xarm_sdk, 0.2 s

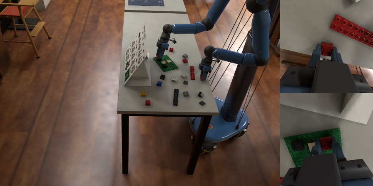R 558 -78 49, 20 9 -98, 39 -92 0, 31. L 253 146 22, 0 0 -100, 10 -99 0, 30. Base. Camera 777 1619 1203, -4 -74 -67, -100 2 4
right.set_servo_cartesian([557.5, -77.6, 49.4, -179.7, -12.6, 23.0])
right.set_gripper_position(277)
left.set_servo_cartesian([252.6, 146.2, 21.7, 179.9, 0.1, 5.9])
left.set_gripper_position(275)
base.move(0.0, 0.0, 0.0)

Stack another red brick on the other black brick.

right.set_servo_cartesian([557.1, -77.6, 50.0, -179.8, -12.7, 23.0])
right.set_gripper_position(0)
left.set_servo_cartesian([252.0, 146.2, 21.8, 179.9, 0.0, 5.9])
left.set_gripper_position(1)
